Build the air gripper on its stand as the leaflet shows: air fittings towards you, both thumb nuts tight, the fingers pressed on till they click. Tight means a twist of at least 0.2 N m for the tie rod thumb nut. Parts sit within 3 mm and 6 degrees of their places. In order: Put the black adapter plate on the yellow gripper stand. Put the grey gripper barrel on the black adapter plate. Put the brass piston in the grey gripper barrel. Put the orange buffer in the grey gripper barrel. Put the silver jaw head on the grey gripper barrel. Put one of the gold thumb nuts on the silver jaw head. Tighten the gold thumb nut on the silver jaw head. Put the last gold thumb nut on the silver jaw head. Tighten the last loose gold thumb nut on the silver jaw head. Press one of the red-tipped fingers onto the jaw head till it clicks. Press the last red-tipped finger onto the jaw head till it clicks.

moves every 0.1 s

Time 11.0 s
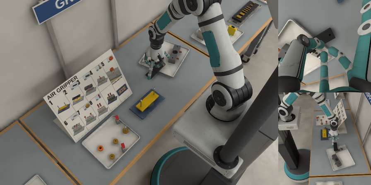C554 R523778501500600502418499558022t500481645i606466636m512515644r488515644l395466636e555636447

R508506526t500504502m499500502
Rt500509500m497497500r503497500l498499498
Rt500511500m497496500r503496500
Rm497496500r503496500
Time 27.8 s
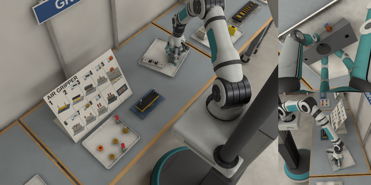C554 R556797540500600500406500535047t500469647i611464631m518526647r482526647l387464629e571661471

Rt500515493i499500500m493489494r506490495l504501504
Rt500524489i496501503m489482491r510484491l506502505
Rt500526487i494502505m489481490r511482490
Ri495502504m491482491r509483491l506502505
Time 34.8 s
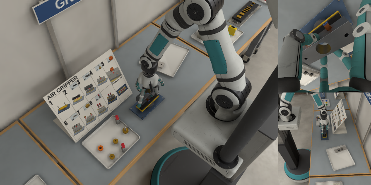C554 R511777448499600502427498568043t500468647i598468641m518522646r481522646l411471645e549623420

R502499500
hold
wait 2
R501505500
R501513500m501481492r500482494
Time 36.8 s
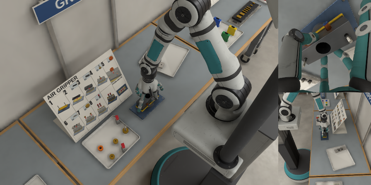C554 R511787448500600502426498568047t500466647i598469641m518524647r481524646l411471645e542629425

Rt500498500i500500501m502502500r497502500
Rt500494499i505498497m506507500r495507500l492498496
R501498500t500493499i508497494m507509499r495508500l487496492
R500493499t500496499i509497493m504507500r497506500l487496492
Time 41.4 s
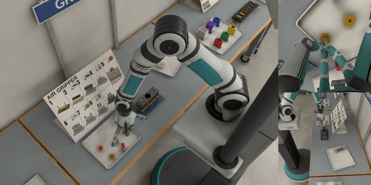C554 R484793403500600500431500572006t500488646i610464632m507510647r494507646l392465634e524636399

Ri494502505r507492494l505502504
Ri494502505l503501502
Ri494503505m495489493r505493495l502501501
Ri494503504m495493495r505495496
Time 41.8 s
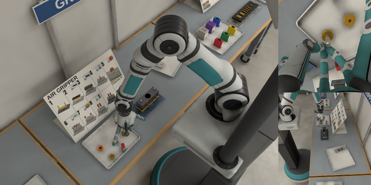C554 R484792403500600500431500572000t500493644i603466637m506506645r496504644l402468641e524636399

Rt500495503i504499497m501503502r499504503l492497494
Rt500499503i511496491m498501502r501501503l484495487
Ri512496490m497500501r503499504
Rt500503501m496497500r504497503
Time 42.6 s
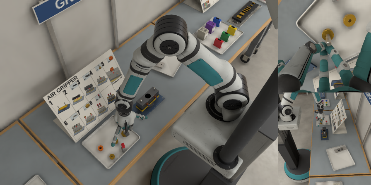C554 R484792403500600500431500572000t500493646i612464629m506505649r494504650l391465633e524636399

Rt500504496i498501502m496497494r506496496l499499499
Rt500492500i501500499m504508500r500503497l498499498
Rt500487501i504499497m506513500r493513497l497499497
Rt500488500m506513501r493514498
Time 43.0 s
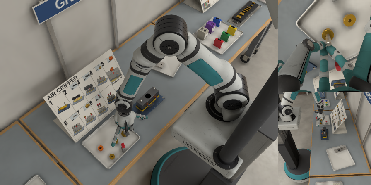C554 R484792403500600500431500572005t500488646i611464630m509510647r495504648l390464632e524636399

Rt500490501m504508500r492514501l497499497
Rm502503499r495508500
Rl497499497
hold
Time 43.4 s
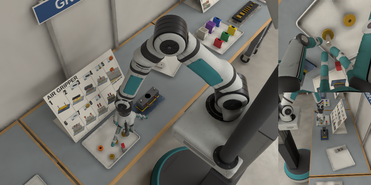C554 R484792403500600500431500572027t500478647i613464629m513517647r488517647l389464631e524636399

hold
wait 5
R501499498
R500499496
R499500493
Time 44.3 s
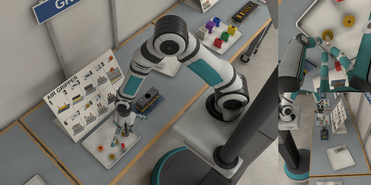C554 R483792403500600500431500572028t500478647i613464629m513517647r487518647l389464631e524636399

R498500490
R498500491
R499500494
R500499498500500500500
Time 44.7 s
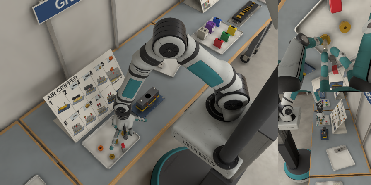C554 R482793399500600500431500572028t500478647i613464629m513517647r487518647l389464631e523637397

R501499500
hold
hold
Rt500504500m498497500r502496500
Rt500506500m497496500r503495500
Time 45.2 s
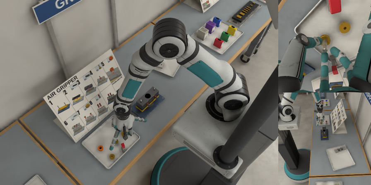C554 R482793399500600500431500572027t500479647i613464629m513517647r487518647l389464631e523637397

Rr503495500
Rt500506500m497496500r504495500
Rt500506500m497496500r504495500
Rt500506500m497496500r504495499
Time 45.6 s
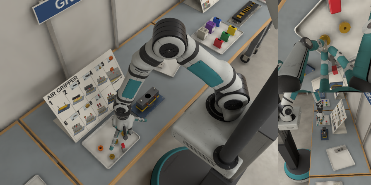C554 R482793399500600500431500572014t500486647i613464629m509513647r491512648l389464631e523637397

Rt500506500m497496500r504494499
Rt500501500m496495500r501498499
Rt500504497i499500501m498497498r503496497l499500499
Rt500507495i497501503m496495496r505494496l501501501
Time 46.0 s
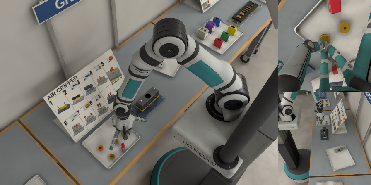C554 R482793399500600500431500572009t500488648i613464629m508510648r492510648l389464631e523637397

Rt500509495i493502506r505494496l505502504
Rt500507496i493502506r504496497l506502505
Ri493502506m497496497
R502495501i494502505l502500501
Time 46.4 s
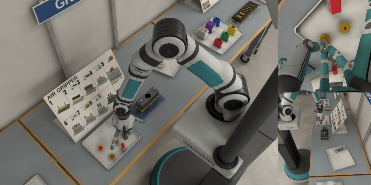C554 R482793399500600500431500572008t500489647i606466635m508511647r493510647l397467638e523637397

R503490502t500506497i495502504
R507482508i498501502l499500499
R512473518
R519467529500501500500
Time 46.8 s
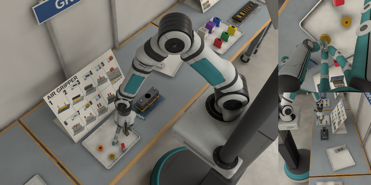C554 R484786403500600500431500572008t500489647i602467638m508511647r493510647l402468641e529631398

R525465538t500507496i499500501m495494496r503495497l497499498
R528465544i499500501r504494496l498499498
R530466546501501499500t500508495m495493495l498499499
R530469546i499500501
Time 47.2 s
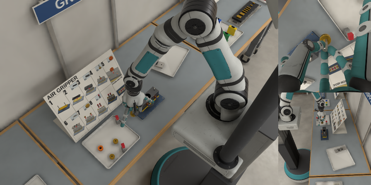C554 R495772421500600500432500573008t500489647i601467639m508511647r493510647l402468641e545621405

R530474546501501500500t500508496
R530484546m495494496
R529497545500501499500
R524509538r504495497l501500501
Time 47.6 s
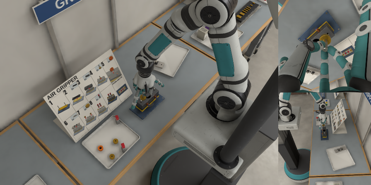C554 R508765440499600499433500574008t500489647i600468640m508510647r493509647l400467640e556617411

R517516527
R510516515
R504511506
R502505501
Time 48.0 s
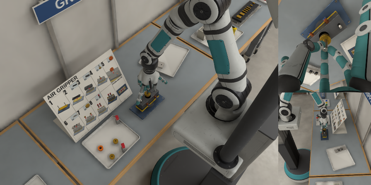C554 R512771448500600499433501574008t500490647i600467640m508511647r493510647l402468641e553620418

R502501499
hold
hold
hold
R501500500
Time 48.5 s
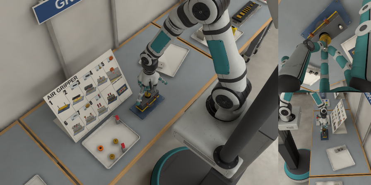C554 R512772447500600500433500574008t500490647i600467640m508511647r493510647l402468642e553620418

R502502501501501500500
R503503501
R503504500500500500500
R502504500
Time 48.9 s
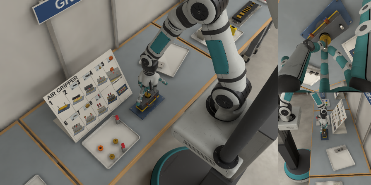C554 R512773448500600500433500575008t500490647i600467640m508511647r493510647l402468642e552621419

R501503500
R501503500
R502503500
R502503500
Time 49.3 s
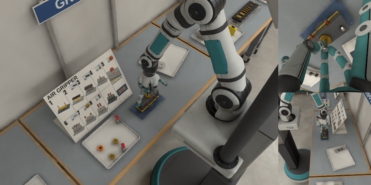C554 R512775448501600500433500575008t500490647i600467640m508511647r493510647l402468642e550622420

hold
R501499500
hold
hold
R501504500
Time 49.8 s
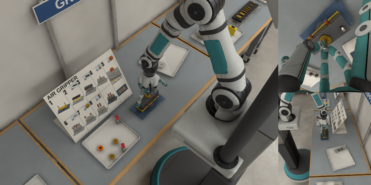C554 R512776448501600500433500575008t500490647i600467640m508511647r493510647l402468642e550622420

R501510500
R502515500
R502515500
R502510500i499500500m494493495r505496497l498500499
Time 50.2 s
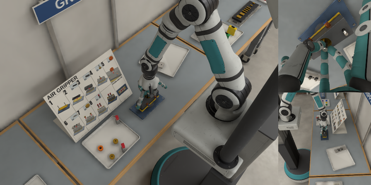C554 R512781448501600500433500575008t500490647i600467640m508511647r493510647l402468642e546626423

R501505500
Ri498501501
Ri496502503
Ri495502503
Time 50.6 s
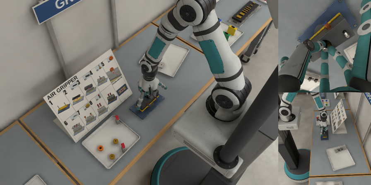C554 R512783448500600500433500575008t500490647i598468641m508511647r493510647l401468641e545627424

hold
Rt500506497i499500500m496495497r504497498
Rt500502499i502499499m499498499r501499499
Rt500499500i503499498m500501500r500501500
hold
Rt500499500m500501500r499501500
Rt500499500m501501500
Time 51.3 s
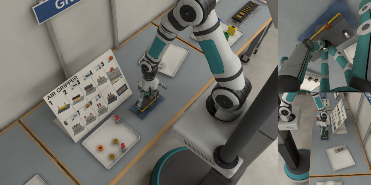C554 R512783448500600500433500575011t500488647i596469642m509512647r492511647l401468640e545627424

Rt500497500m502502500r498503500
Rt500493499i506498497m504505499r496505499l496499497
R501499500t500490499i510497493m505507499r495507499l491497493
R498495497t500486500i512496491m507509500r494508500l491497493
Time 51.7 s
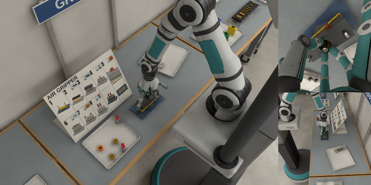C554 R512783448501600500433500575024t500480646i603467638m512517646r489516646l396466637e545627424

R493491491i509497493m506508500r494508500l491497492
R483487478500502500500i507497494m503504500
R472486466500503501500i505498496m501501500r498503500
R462488456500503501500l496498496
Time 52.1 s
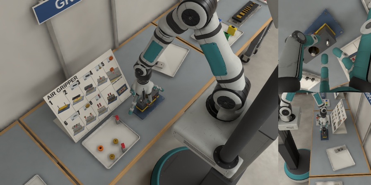C554 R503778437500600501435499576039t500472647i611464630m516522646r484522646l392465634e544624416

R458494451499503500500l494498494
R456499449499504500500t500501500
R456504449499504501500l496499496
R456505448499504501500
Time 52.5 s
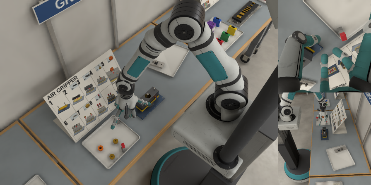C554 R484778415500600501440500580039t500473647i612463629m516522646r484522646l391465633e536627405

R456506448499504501500
R456507449499503501500
R456508449499503501500
R458509451499504501500
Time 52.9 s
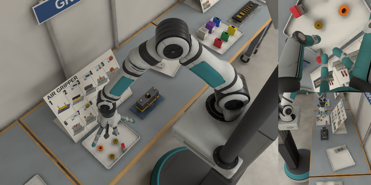C554 R464781393500600501444499583039t500473647i612463629m516522646r484522646l391465633e525634394

R462509455499504500500
R471507466
R481504478499501501500
R492501490
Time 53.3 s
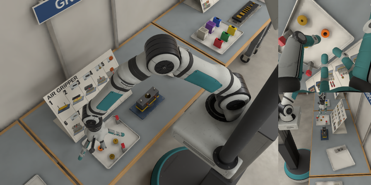C554 R453785380500600500447500585039t500473647i613463629m516522646r484522646l391465633e518643386

R499499497
hold
R501499500
R501501500
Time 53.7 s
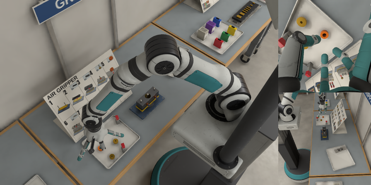C554 R453785379500600500447500585039t500473647i613463629m516522646r484522646l391465633e518643386

R501511500
R501522500500501500500
R501532500
R501536499
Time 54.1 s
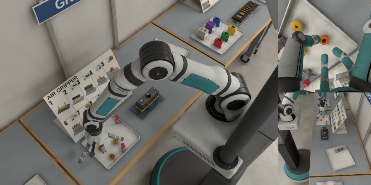C554 R453795379501600500448500585039t500473647i613463629m516522646r484522646l391465633e514649385

R501528500
R502515500
R502505500
hold
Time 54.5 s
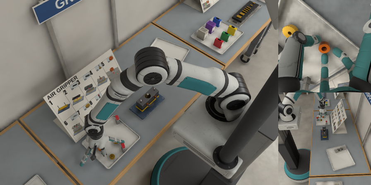C554 R453802379500600500448500585039t500473647i613463629m516522646r484522646l391465633e510655385

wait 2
Rt500504500m498498500r502497500
Rt500505500m497497500r503496500
Rt500505500m497497500
Rt500505500m497496500r503496500
